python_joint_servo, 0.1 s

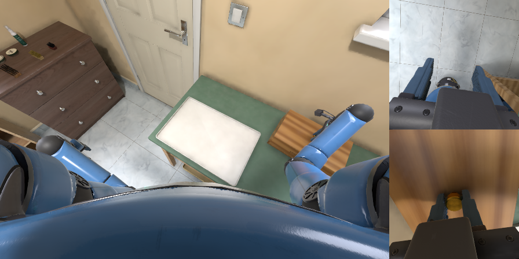R joints 49 29 81 0 -109 78, 425 -606 120, 1 -1 -100, -80 59 -1, 27. L joints 57 1 117 0 -101 0, 299 559 117, 16 25 -95, 84 -54 0, 66. Torso joints 671. Base. Camera 94 1 817, 46 1 -89, 3 -100 0
right.servo_j([0.848, 0.498, 1.410, 0.002, -1.894, 1.360])
right.gripper.move(0.027)
left.servo_j([1.003, 0.017, 2.044, -0.002, -1.759, -0.008])
left.gripper.move(0.066)
torso.move(0.671)
base.move(0.000, 0.000, 0.000)

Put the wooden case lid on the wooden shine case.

right.servo_j([0.850, 0.507, 1.394, 0.003, -1.899, 1.359])
right.gripper.move(0.000)
left.servo_j([1.005, 0.017, 2.042, 0.000, -1.758, -0.009])
